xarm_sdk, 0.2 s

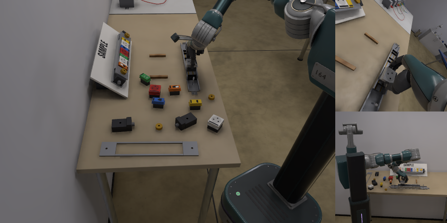R 201 -510 70, 0 -1 -100, -43 -90 1, 38, tips 15 20 124, 24 74 125, 6 74 125, -10 43 56, -22 41 51. Base. Camera 790 294 744, -36 -61 -70, -87 49 2
arm.set_servo_cartesian([201.3, -509.5, 69.8, 179.6, -0.2, -25.7])
arm.set_gripper_position(340)
arm.move_thumb(15.1, 20.5, 124.2)
arm.move_index(24.0, 73.9, 125.2)
arm.move_middle(6.2, 73.9, 125.1)
arm.move_ring(-10.0, 43.1, 55.8)
arm.move_little(-21.7, 41.4, 51.0)
base.move(0.0, 0.0, 0.0)

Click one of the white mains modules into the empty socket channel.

arm.set_servo_cartesian([200.7, -509.7, 64.2, 179.6, -0.3, -25.8])
arm.set_gripper_position(208)
arm.move_thumb(17.7, 51.2, 114.3)
arm.move_index(22.1, 57.5, 121.2)
arm.move_middle(5.5, 58.4, 120.0)
arm.move_ring(-10.3, 42.5, 56.0)
arm.move_little(-21.0, 40.6, 51.8)
base.move(0.1, 0.0, 0.0)
